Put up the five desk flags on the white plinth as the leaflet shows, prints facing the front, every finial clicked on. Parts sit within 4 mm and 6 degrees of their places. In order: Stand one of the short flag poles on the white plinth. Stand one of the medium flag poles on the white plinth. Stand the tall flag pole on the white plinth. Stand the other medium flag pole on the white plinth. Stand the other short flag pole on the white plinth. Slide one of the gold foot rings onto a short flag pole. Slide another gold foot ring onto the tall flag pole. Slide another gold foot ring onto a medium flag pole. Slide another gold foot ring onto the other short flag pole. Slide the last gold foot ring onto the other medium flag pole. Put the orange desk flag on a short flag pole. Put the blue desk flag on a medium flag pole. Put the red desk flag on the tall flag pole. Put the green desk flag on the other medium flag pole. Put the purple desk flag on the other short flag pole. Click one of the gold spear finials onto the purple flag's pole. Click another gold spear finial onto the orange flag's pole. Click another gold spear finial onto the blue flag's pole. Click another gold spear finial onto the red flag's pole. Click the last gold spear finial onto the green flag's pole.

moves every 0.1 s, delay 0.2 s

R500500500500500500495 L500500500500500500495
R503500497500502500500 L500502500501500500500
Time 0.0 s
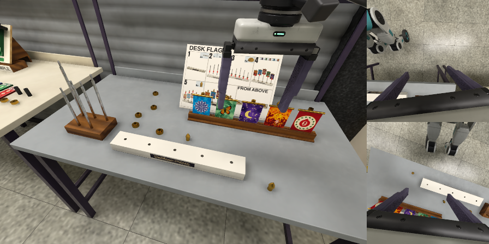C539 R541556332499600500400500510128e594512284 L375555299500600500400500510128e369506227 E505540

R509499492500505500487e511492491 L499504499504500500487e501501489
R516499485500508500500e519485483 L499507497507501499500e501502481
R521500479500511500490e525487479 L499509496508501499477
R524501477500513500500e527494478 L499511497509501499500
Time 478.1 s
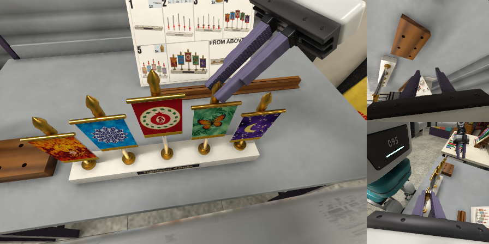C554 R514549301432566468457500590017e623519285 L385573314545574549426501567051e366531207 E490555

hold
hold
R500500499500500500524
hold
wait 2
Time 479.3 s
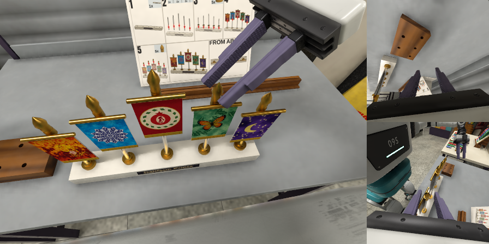C554 R514549301432566468457500590041e623519285 L385573314545574549426501567051e366531207 E490555

R501471499500500500506
R506470500
R512473501500500500513
R516478502
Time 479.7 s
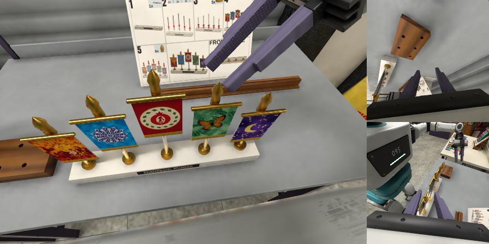C554 R514539301432566468457500590041e621516285 L385573314545574549426501567051e366531207 E490555

R518483504500500500503
R514488503
R510492502
R505496501
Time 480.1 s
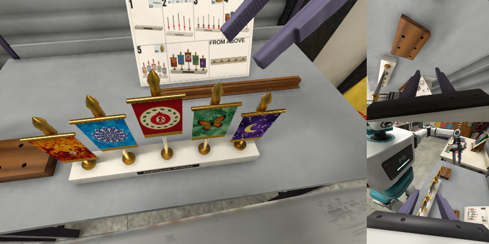C554 R521529302432566468457500590057e622514284 L385573314545574549426501567051e366531207 E490555

hold
R500500500
hold
R502500500500500500505
R510500501500502499500e506499491
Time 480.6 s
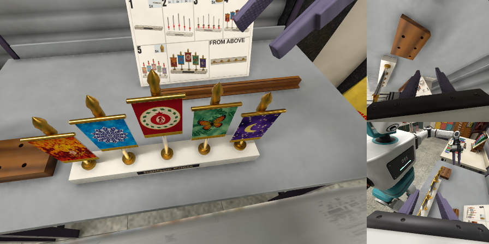C554 R524526302432566468457500590057e623514283 L385573314545574549426501567051e366531207 E490555

R520500502501505499514
R530500503501508498500
R537500504501510497511
R542499505501511497500
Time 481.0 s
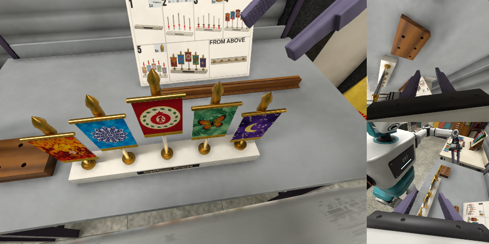C554 R528526303432567471461500592071e625514279 L385573314545574549426501567051e366531207 E490555

R544498506500511497510
R544498507500511497500
R541498507501511496507
R537498506501510496500
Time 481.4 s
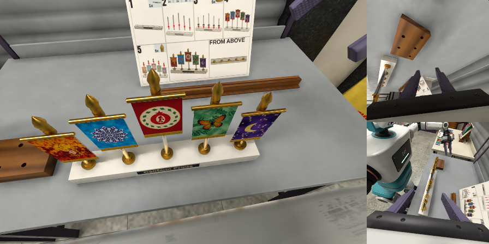C554 R546526305431570483477500597092e632520268 L385572314545574549426501567051e366531207 E490555

R533499506501508497503
R525499505500506498500
R516499503500504499500
R507500501
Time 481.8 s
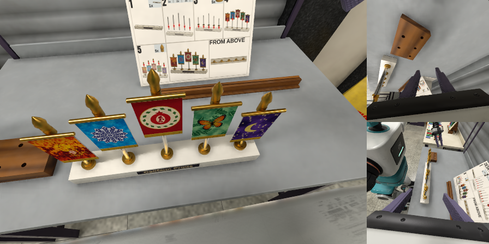C554 R563525308432573495492499600102e636524261 L385572314545574549426501567051e366531207 E490555

hold
R500500500500500499500
hold
R500500500
